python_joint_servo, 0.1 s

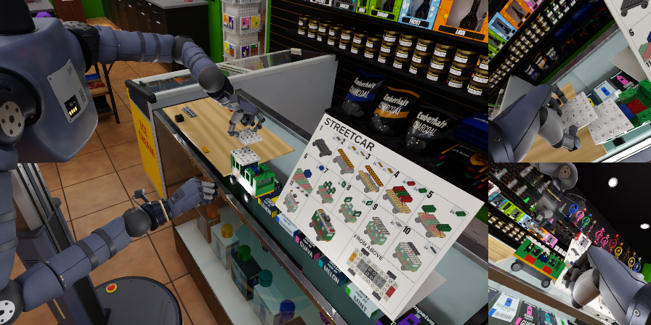R joints -2 35 -50 114 -92 -31 112, 453 -48 73, 78 37 -50, 45 21 86, 0, tips 21 44 80, 17 46 124, 6 43 74, -10 40 66, -22 39 60. L joints 74 39 -83 112 41 -97 97, 541 161 141, -1 -1 -100, -88 -47 2, 33, tips 15 -15 108, 15 -81 111, 7 -44 65, -10 -42 59, -21 -41 53. Torso joints 864. Base. Camera 511 -748 674, 2 82 -58, 100 -3 0
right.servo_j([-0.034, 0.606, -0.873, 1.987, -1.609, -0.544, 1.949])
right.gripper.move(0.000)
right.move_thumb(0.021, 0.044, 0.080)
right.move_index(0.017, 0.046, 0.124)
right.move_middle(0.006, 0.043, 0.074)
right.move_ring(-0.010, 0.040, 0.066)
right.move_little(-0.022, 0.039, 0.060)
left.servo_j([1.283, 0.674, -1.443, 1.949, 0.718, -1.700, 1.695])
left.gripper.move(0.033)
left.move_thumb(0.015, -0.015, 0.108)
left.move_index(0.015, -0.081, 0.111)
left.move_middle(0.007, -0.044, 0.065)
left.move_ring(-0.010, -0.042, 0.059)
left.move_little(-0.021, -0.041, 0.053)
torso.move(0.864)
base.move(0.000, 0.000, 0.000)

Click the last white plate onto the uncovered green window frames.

right.servo_j([-0.034, 0.607, -0.873, 1.988, -1.609, -0.544, 1.950])
right.move_thumb(0.021, 0.045, 0.080)
right.move_index(0.017, 0.047, 0.125)
left.servo_j([1.288, 0.513, -1.438, 1.842, 0.707, -1.742, 1.714])
left.gripper.move(0.018)
left.move_thumb(0.015, -0.019, 0.108)
left.move_index(0.016, -0.076, 0.110)
left.move_middle(0.007, -0.044, 0.066)
left.move_ring(-0.010, -0.042, 0.058)
